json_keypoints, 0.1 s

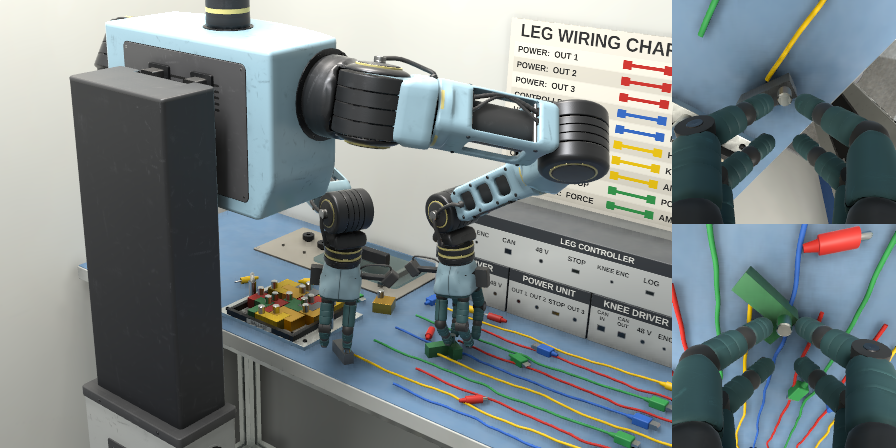R 365 -212 39, 3 -12 -99, 98 21 0, 16, tips 19 -16 131, 19 16 131, -19 16 131, -19 -16 131. L 212 -68 47, -3 5 -100, -82 -58 0, 15, tips 19 16 130, 19 -15 130, -19 -15 130, -19 15 130. Base. Camera -854 -944 787, 72 59 -37, 64 -77 1
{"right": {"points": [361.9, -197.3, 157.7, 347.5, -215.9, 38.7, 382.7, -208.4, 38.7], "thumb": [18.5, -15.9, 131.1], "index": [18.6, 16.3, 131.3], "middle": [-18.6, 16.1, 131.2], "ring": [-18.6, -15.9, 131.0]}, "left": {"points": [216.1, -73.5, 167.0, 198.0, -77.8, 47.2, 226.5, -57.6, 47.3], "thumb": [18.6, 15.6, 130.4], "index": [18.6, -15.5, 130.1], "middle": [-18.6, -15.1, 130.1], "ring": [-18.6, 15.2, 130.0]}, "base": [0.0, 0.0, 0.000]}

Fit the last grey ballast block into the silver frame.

{"right": {"points": [361.9, -197.1, 157.7, 347.5, -215.9, 38.7, 382.6, -208.3, 38.7], "thumb": [18.5, -16.0, 131.4], "index": [18.6, 16.2, 131.6], "middle": [-18.6, 16.4, 131.3], "ring": [-18.6, -16.2, 131.1]}, "left": {"points": [216.0, -73.9, 156.7, 202.2, -76.0, 36.9, 222.3, -61.8, 36.8], "thumb": [18.6, 9.6, 128.5], "index": [18.6, -7.5, 127.1], "middle": [-18.6, -6.0, 127.1], "ring": [-18.6, 7.2, 127.0]}, "base": [-0.1, 0.0, 0.000]}
